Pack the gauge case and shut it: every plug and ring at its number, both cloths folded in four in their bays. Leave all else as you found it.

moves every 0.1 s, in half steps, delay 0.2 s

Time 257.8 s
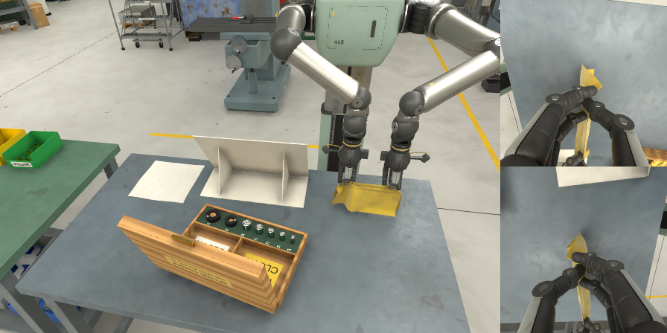C537 R573699485499600497524503597000t500494643i523492642m500509648r477498644e520586520 L609699475500600496476496403000t500507644i523510641m500491648r477502644e674595494

R500518524490502503500 L510516524489500502500
R501518526490500503500 L510516524490500503500
R500518527490500503500 L508516526490500503500
R501518526490500503500e508508499 L508518526489498502500
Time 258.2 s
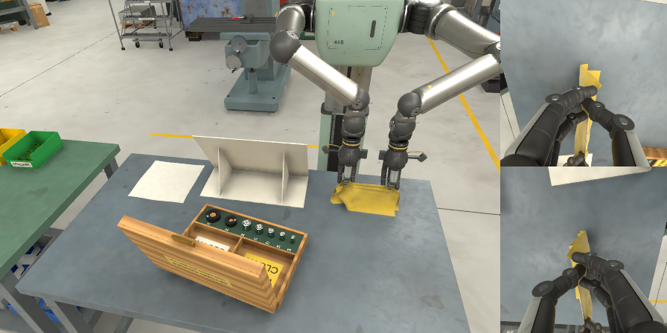C537 R573704489497599490524510597000t500494643i523492642m500509648r477498644e520588520 L610703480498599490476489404000t500507644i523510641m500491648r477502644e677598495

R501518526489500502500 L508518523489498502500
R501518526488500503500 L509518521490500500500
R500520527489502505500 L508518523489500502500
R500520527490502503500 L510518524489500502500
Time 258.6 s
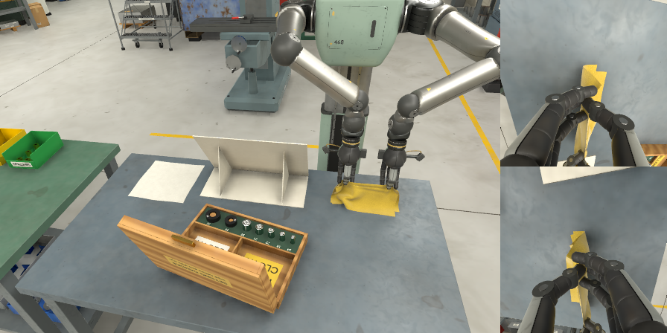C537 R575708494496598483524517596000t500494643i523492642m500509648r477498644e521590520 L612707485496598482477482404000t500507644i523510641m500491648r477502644e679601496

R501516526490500503500 L510518524490500503500
R500516527490500503500 L508518526490500503500e505512506
R498518526490500503500 L507516525489498502500e504512505
R498520526490500503500t500516491 L507516525489498502500e505518506
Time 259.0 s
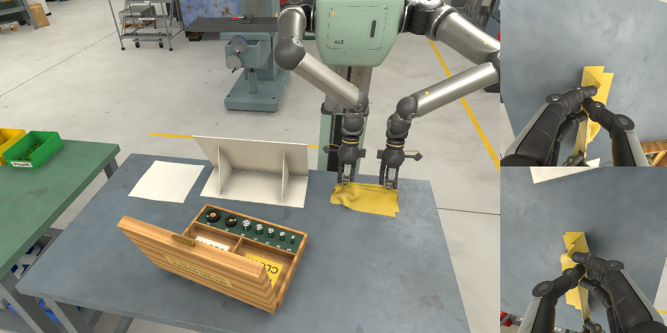C537 R576712499493597475523526594000t500494643i523492642m500509649r477498644e525595519 L613712490494596475477474406000t500507644i523510641m500491648r477502644e682605498

R501518526488500503500 L510518524489500502500
R501518526489500505500 L510520524489500502500
R501516526490500503500e509532504 L508518523489500502500r500506497
R501516526490502503500e500544507 L508518523490500500500
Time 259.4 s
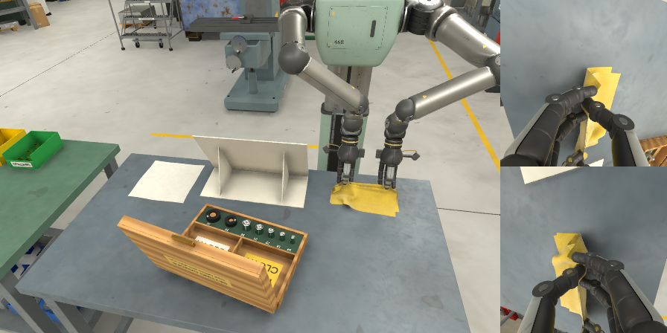C537 R577716504491594468522534592000t500494643i523492642m500509649r477498644e529599519 L614716494492594467477466409000t500507644i523510641m500491648r477502644e683609500

R500518527489502502500e506542509 L508518526492500501500
R500516527489500502500e513536509 L507514527490500503500
R502512528489500505500e514536508 L509512529489500502500
R503510527490500503500e510536510 L509510529489500502500
